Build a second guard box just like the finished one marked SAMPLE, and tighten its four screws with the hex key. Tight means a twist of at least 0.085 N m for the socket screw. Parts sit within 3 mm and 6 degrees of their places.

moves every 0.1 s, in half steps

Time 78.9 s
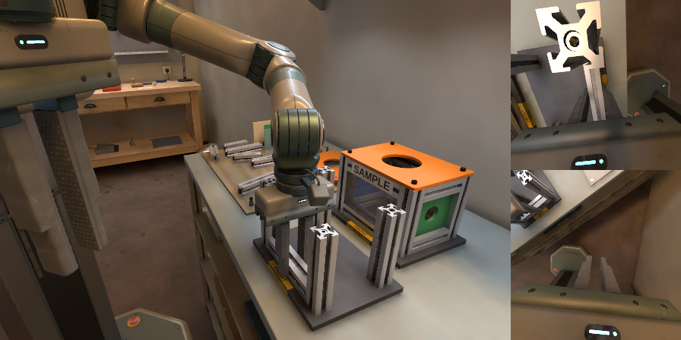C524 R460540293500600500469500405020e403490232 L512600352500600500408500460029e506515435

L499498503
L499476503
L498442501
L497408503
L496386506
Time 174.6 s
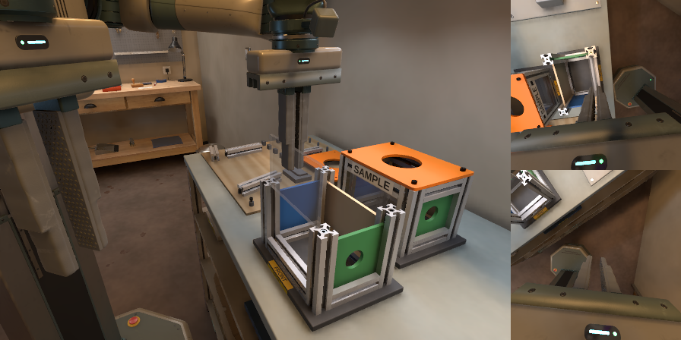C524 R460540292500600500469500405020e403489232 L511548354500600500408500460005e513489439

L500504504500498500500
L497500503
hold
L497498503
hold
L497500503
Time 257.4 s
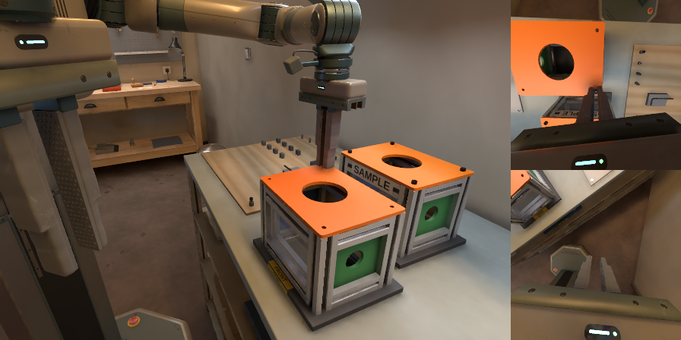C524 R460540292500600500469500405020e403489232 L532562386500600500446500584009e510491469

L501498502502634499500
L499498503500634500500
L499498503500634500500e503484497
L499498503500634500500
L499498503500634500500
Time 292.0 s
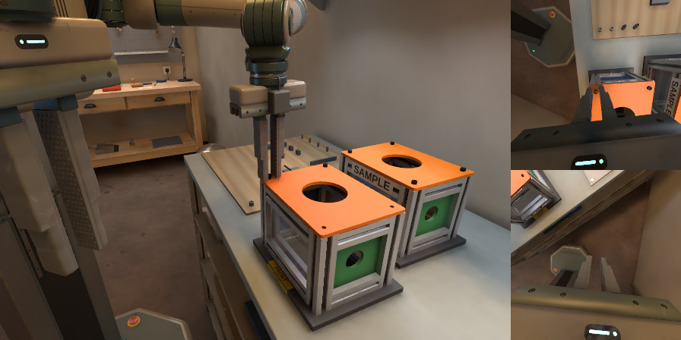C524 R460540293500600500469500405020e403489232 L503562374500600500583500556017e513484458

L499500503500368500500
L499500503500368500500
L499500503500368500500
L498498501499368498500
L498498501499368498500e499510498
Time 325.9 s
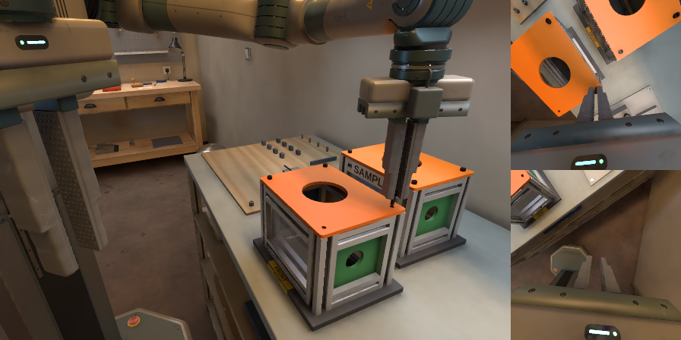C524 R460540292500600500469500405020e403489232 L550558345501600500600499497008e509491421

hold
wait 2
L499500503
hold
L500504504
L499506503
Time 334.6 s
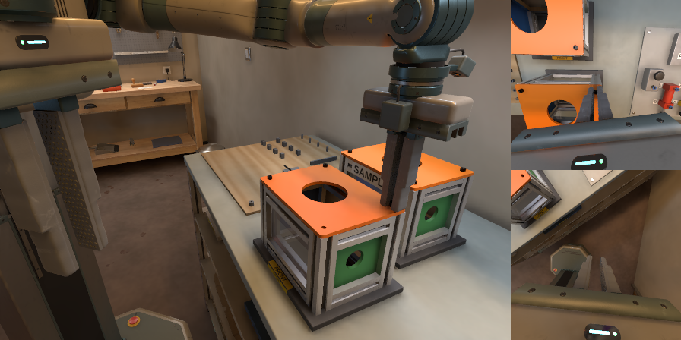C524 R460540292500600500469500405020e403489232 L550562345500600500554500416009e509491420

L497496503500636500500
L497496503500636500500
L497496503500634500500
L498496505500634500500
L498496505500634500500
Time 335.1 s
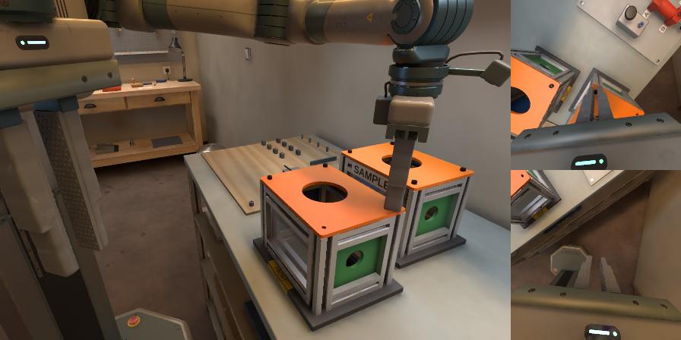C524 R460540292500600500469500405020e403489232 L550562345500600500455500411009e510490421

L498496505500634500500
L498496505500634500500
L498496505500634500500
L498496505500636500500
L498496505500636500500
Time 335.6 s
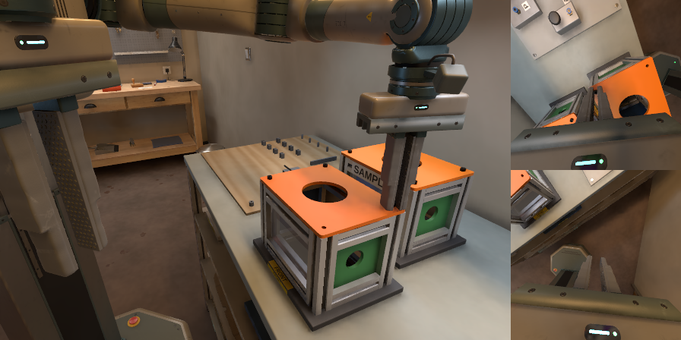C524 R460540292500600500469500405020e403489232 L550563345500600500400500504009e510488421

L498496505500634500500
L498496505502634499500
L498496505502634499500
L498496505502634499500
L500496504500634500500
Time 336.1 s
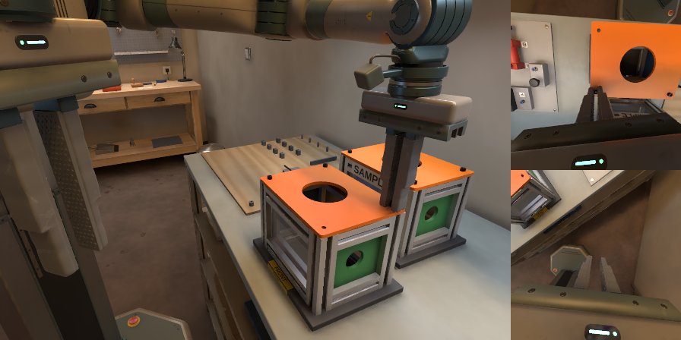C524 R460540292500600500469500405020e403489232 L550563345500600500452500588009e510487421

L500496504500634500500
L500496504500634500500
L500496504502634499500
L500496504502636499500
L500496504499628498500
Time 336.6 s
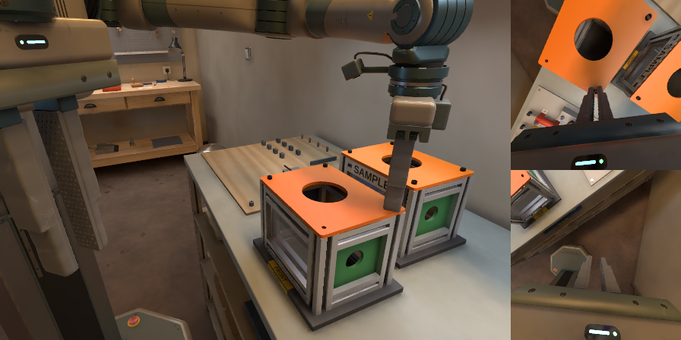C524 R460540292500600500469500405020e403489232 L550563345500600500551500586009e510487421

L500496504499588498500
L500496504500544500500
hold
hold
hold
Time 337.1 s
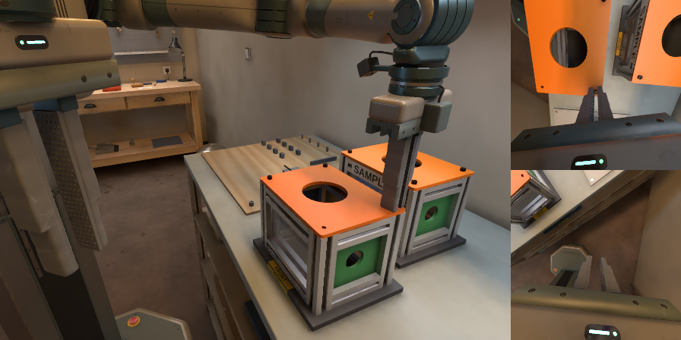C524 R460540292500600500469500405020e403489232 L550563345500600500581500559009e510486421

L500496504499454498515
L500496504499408498508
L497496503500376500500
L496498502500368500500
L496498500500366500500
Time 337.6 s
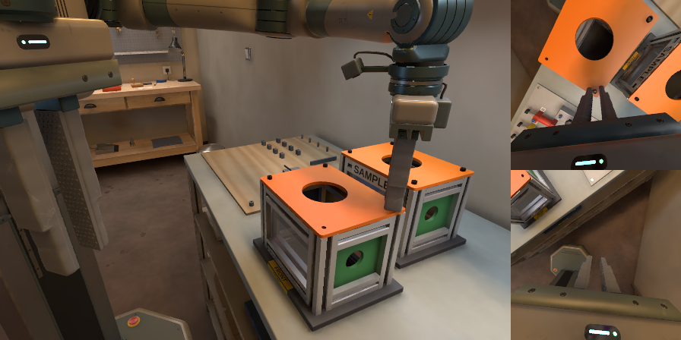C524 R460540293500600500469500405020e403489232 L550562346500600500529500596017e510486421

L498498501500366500500
L499498503500366500500
L500498504500366500500
L497498503499366498500
L497498503499366498500
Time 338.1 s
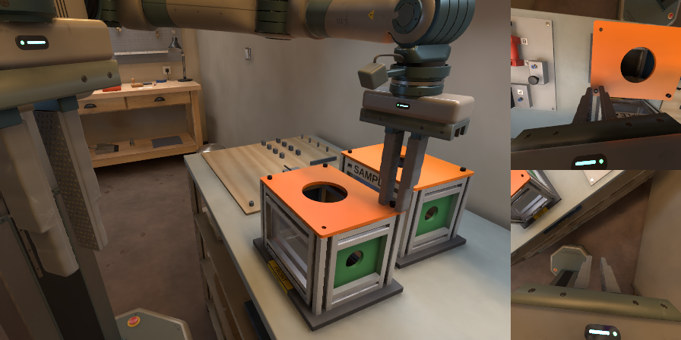C524 R460540292500600500469500405020e403489232 L551562345500600501433500574017e510487420

L497498503497366499500
L497498503498366501500
L497498503498366501500
L497498503500366500500
L496498502500366500500
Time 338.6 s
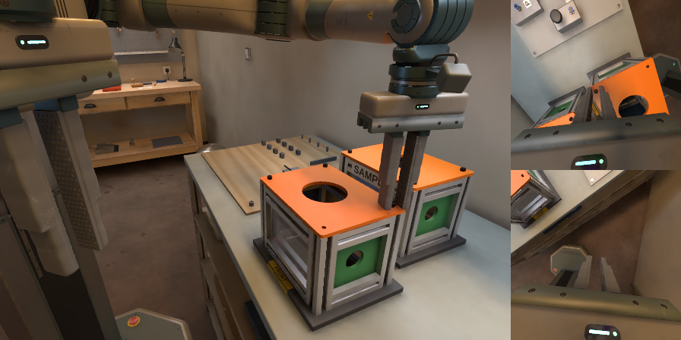C524 R460540292500600500469500405020e403489232 L550562345500600500400500491017e510488421

L496498502500366500500
L499498503500366500500
L500498504500366500500
L500498504499366498500e497516493
L497498503499368498500
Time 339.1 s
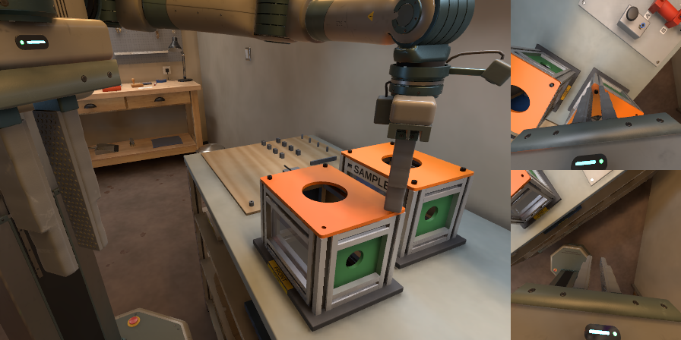C524 R460540292500600500469500405020e403489232 L550562345500600500466500406017e510489421

L497498503500368500500
L497498503500366500500
L497498503500366500500
L497498503500366500500
L497498503500366500500
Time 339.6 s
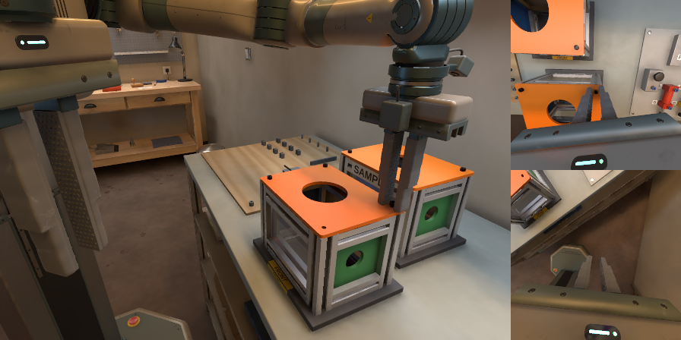C524 R460540292500600500469500405020e403489232 L550562345500600500563500422017e509492421

L497496503500366500500
L499498503500366500500
L499498503500374500500
L497498503500408500500
L497498503500458500483
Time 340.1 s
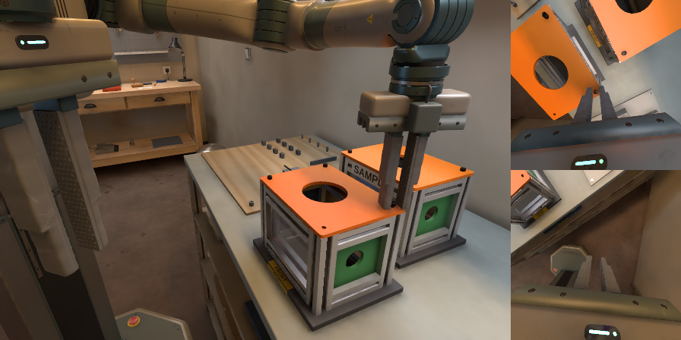C524 R460540292500600500469500405020e403489232 L550562345500600500600500507017e509493421

L497498503500526500500
L499498503499584498500
L497498503500620500500
L497498503500632500500
L497498503500634500500
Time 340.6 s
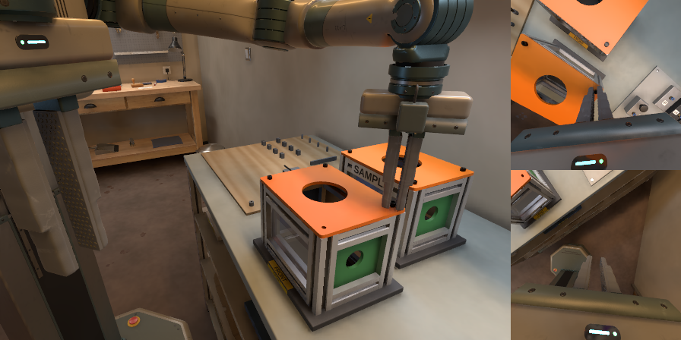C524 R460540292500600500469500405020e403489232 L550562345500600500588500453008e509492421

L497498503500634500500
L497498503500634500500
L497498503500634500500
L498498505500634500500
L498498505500634500500
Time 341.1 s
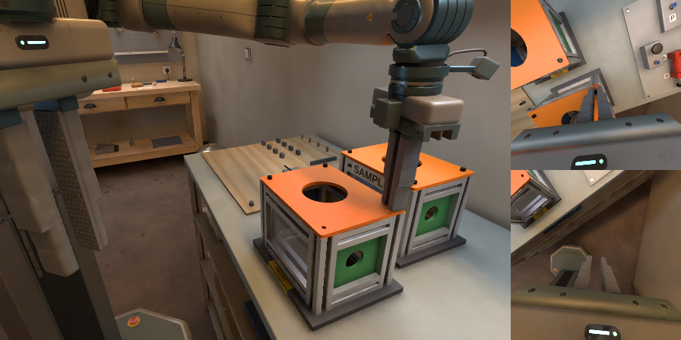C524 R460540292500600500469500405020e403489232 L550562345500600500505500400008e509490421

L498498505500636500500
L497498503500636500500
L497498503500634500500
L495498504500634500500
L496498506500634500500
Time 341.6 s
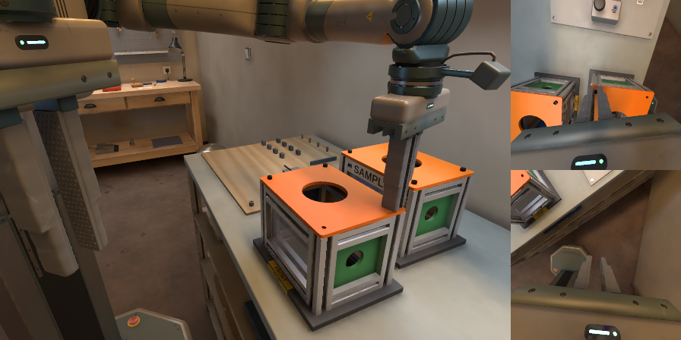C524 R460540292500600500469500405020e403489232 L550562345500600500416500445008e510489421

L498498505500634500500
L498498505502634499500
L498498505502634499500
L498498505502634499500
L498498505500634500500
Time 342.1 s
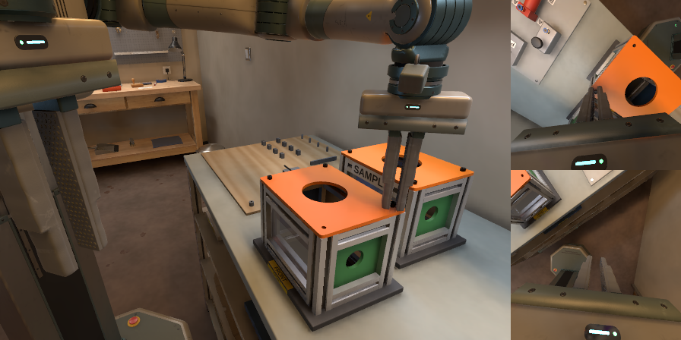C524 R460540292500600500469500405020e403489232 L550562345500600500410500544008e510488421

L499498507500636500500
L499498507500636500500
L499498507502634499500
L498498505502634499500
L500498504502634499500
